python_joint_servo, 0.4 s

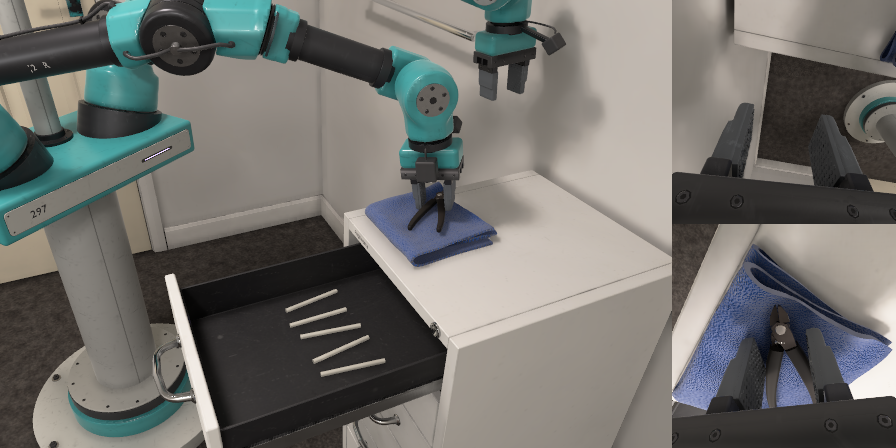R joints -30 82 39 -21 61 -63, 791 173 156, 15 7 -99, 97 20 16, 38. L joints 3 56 48 -22 71 -32, 817 384 293, 9 2 -100, -57 -82 -7, 50. Camera 1074 -598 624, -45 71 -54, 85 53 0
right.servo_j([-0.524, 1.430, 0.688, -0.364, 1.061, -1.096])
right.gripper.move(0.038)
left.servo_j([0.053, 0.975, 0.840, -0.387, 1.238, -0.566])
left.gripper.move(0.050)

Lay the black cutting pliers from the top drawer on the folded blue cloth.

right.servo_j([-0.523, 1.434, 0.687, -0.365, 1.059, -1.094])
right.gripper.move(0.052)
left.servo_j([0.053, 0.976, 0.838, -0.386, 1.239, -0.566])
